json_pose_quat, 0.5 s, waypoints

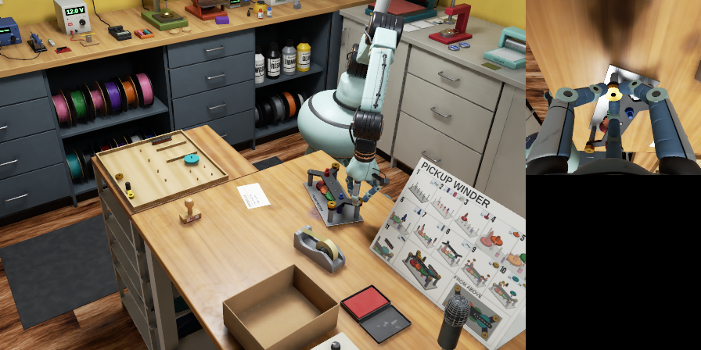R 175 -565 882, 0 2 -100, -85 -53 -1, 19, tips 0 -17 145, 16 8 145, -14 10 145. Base. Camera 532 -1816 1824, -40 73 -56, 87 49 1
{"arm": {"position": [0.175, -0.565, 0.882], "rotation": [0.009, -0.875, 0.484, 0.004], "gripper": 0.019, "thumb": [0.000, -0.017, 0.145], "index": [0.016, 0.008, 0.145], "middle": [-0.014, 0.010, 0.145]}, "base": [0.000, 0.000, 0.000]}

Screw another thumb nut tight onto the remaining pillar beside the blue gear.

{"arm": {"position": [0.175, -0.565, 0.883], "rotation": [0.009, -0.733, 0.680, 0.008], "gripper": 0.004, "thumb": [0.000, 0.002, 0.135], "index": [-0.011, -0.002, 0.129], "middle": [0.008, -0.010, 0.128]}}
